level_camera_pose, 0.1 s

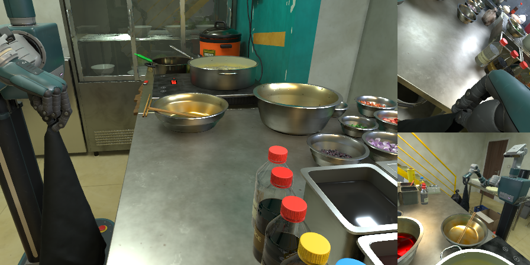R -299 232 538, 1 100 1, 99 -1 12, 0, tips 15 43 124, 25 50 126, 6 49 125, -10 43 56, -22 41 51. Camera 1253, 0 43 91, 100 0 0
R425558385501600501599499512000t500500500i500500500m500500500r500500500l500500500

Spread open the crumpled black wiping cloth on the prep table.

Rt506538477i492478489m499483489
